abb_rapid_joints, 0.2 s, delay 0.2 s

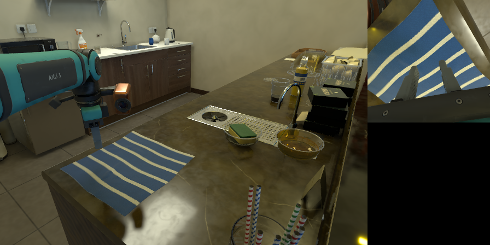R joints -39 7 89 -1 83 65, 582 421 84, 1 0 -100, 44 90 0, 37. Camera 286 -139 424, 71 55 -44, 61 -79 0
MoveAbsJ [-39.1,6.8,89.3,-0.5,83.3,65.4], vmax, fine, tool0;
g_MoveTo 37.5;

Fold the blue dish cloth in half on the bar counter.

MoveAbsJ [-46.7,5.5,94.4,0.0,79.7,87.6], vmax, fine, tool0;
